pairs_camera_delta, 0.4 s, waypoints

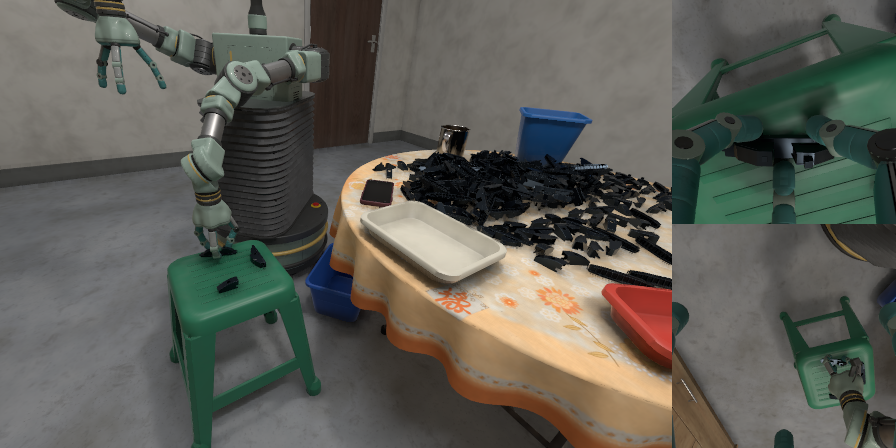R -542 -366 811, -5 87 48, 98 15 -15, 142, tips 0 -82 147, 71 41 147, -71 41 147. L -321 67 844, -6 84 54, 73 -34 60, 37, tips 0 27 147, 23 -13 147, -23 -13 146. Camera 900, 5 -87 -48

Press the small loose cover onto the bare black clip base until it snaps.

R: position x=+0 y=-1 z=+0 rotation rx=+0.0 ry=+0.0 rz=+0.1 | L: position x=+0 y=+0 z=+0 grip=-24 thumb thumb_x=+0 thumb_y=-12 thumb_z=+0 index index_x=-10 index_y=+6 index_z=+0 middle middle_x=+10 middle_y=+6 middle_z=+0
